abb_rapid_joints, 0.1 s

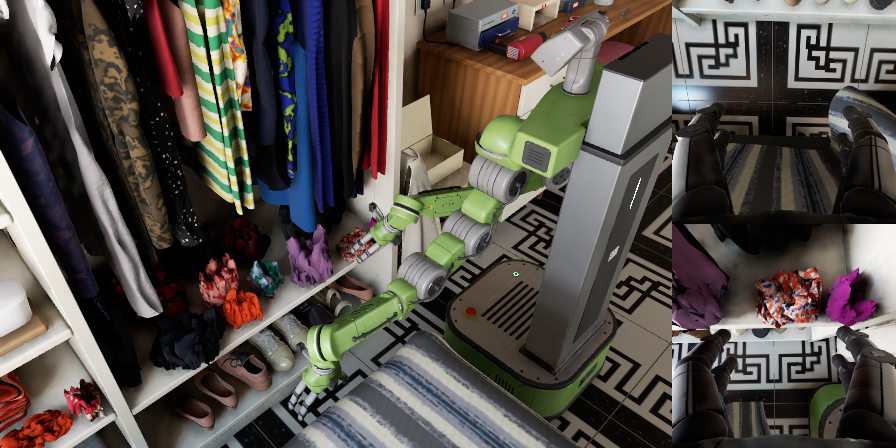R joints -71 29 47 23 116 108 -55, 393 335 85, 52 0 -85, 0 -100 0, 119, tips 18 -68 147, 18 67 147, -18 67 147, -18 -67 147. L joints 89 36 28 33 151 120 142, 143 773 15, 19 0 -98, 0 -100 0, 126, tips 18 74 147, 18 -74 147, -18 -74 147, -18 74 147. Torso joints 289. Camera -544 1252 1262, 59 -49 -64, -67 -75 -5
T_ROB_R: MoveAbsJ [-71.1,29.1,47.4,23.3,116.0,107.7,-55.4], vmax, fine, tool0;
T_ROB_R: g_MoveTo 118.7;
T_ROB_R: Set_thumb [18.4,-67.6,147.0];
T_ROB_R: Set_index [18.4,67.0,146.8];
T_ROB_R: Set_middle [-18.4,67.2,146.7];
T_ROB_R: Set_ring [-18.4,-67.1,146.8];
T_ROB_L: MoveAbsJ [88.6,35.9,28.5,33.4,150.6,119.8,142.1], vmax, fine, tool0;
T_ROB_L: g_MoveTo 126.1;
T_ROB_L: Set_thumb [18.4,74.0,146.6];
T_ROB_L: Set_index [18.4,-74.1,146.5];
T_ROB_L: Set_middle [-18.4,-74.1,146.5];
T_ROB_L: Set_ring [-18.4,74.0,146.6];
Set_torso [288.9];

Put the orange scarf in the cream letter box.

T_ROB_R: MoveAbsJ [-69.6,30.8,44.8,23.2,117.0,104.9,-54.8], vmax, fine, tool0;
T_ROB_R: g_MoveTo 118.6;
T_ROB_R: Set_index [18.4,67.1,146.7];
T_ROB_R: Set_middle [-18.4,67.7,146.7];
T_ROB_R: Set_ring [-18.4,-67.2,146.7];
T_ROB_L: MoveAbsJ [88.6,35.9,28.4,33.4,150.6,119.7,142.1], vmax, fine, tool0;
T_ROB_L: Set_ring [-18.4,74.1,146.5];
